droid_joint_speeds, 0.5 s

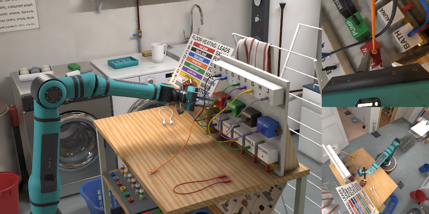R joints 2 4 105 -95 40 32, 843 -168 194, 72 -66 -19, 5 33 -94, 29. Camera -380 -1627 932, 50 78 -37, 83 -56 -4

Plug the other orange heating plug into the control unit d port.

[-0.16, -0.24, 0.17, 0.35, 0.46, -0.25, 0.74]
